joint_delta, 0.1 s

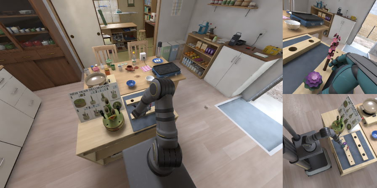R joints 21 43 26 130 67 -54 16, 447 -66 119, 44 4 -90, 8 -100 0, 69, tips 13 -2 105, 18 81 106, 4 80 106. Torso joints 596. Base. Camera 14 130 848, 63 -25 -73, -36 -93 0

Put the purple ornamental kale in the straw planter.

R490539490465490495501500t500500500i500500500m500500500 B500500500
